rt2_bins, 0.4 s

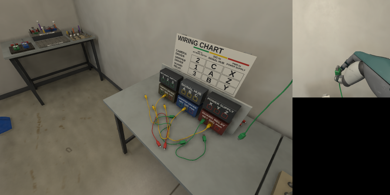R 496 306 712, 35 82 -46, 93 -25 26, 3, tips 15 35 124, 16 60 125, 7 45 62. Base. Head 60 41. Camera -18 246 708, 37 65 -66, 87 -50 0

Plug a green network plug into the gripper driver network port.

0 128 128 128 128 128 128 255 128 128 128 128 128 128 128 128 128 128 128 128 128 128
